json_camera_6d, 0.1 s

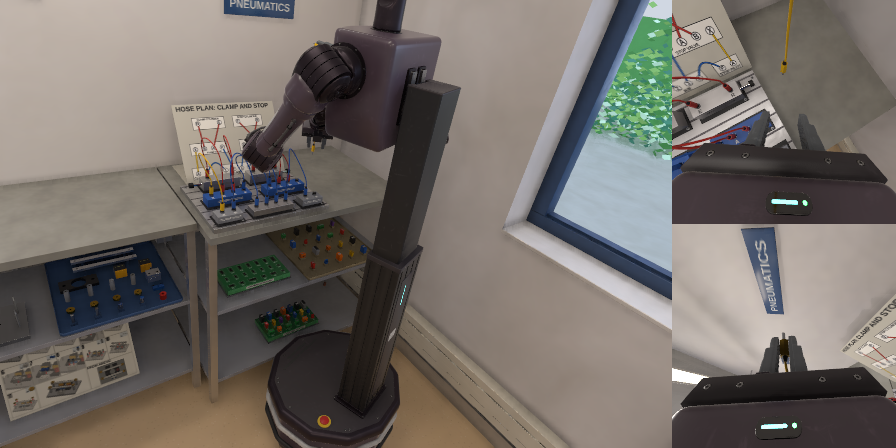R -61 -660 1575, -91 -39 13, -24 75 61, 13. L -74 -295 1573, -12 41 90, 99 10 9, 40. Base. Camera 1612, 14 -85 -51
{"right": {"position": [-0.061, -0.660, 1.575], "rotation": [0.335, -0.530, 0.779, -0.236, 0.753, 0.614], "gripper": 0.013}, "left": {"position": [-0.074, -0.295, 1.573], "rotation": [0.054, -0.908, 0.416, 0.991, 0.101, 0.091], "gripper": 0.040}, "base": [0.000, 0.000, 0.000]}

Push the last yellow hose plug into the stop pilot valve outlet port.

{"right": {"position": [-0.061, -0.660, 1.575], "rotation": [0.336, -0.530, 0.779, -0.234, 0.754, 0.614], "gripper": 0.000}, "left": {"position": [-0.074, -0.295, 1.573], "rotation": [0.054, -0.908, 0.416, 0.991, 0.101, 0.091], "gripper": 0.040}, "base": [0.000, 0.000, 0.000]}
